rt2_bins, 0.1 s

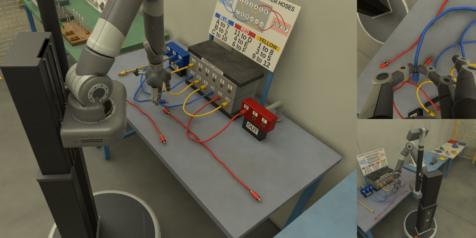R 296 300 123, 4 0 -100, 29 96 1, 4, tips 0 -17 174, 30 96 176, 0 10 174, -30 95 176. Base. Camera 228 -830 1026, 11 73 -67, 99 -11 5

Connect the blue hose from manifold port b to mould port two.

0 133 133 134 129 127 142 255 128 128 128 128 128 128 128 128 128 128 128 128 128 128 128
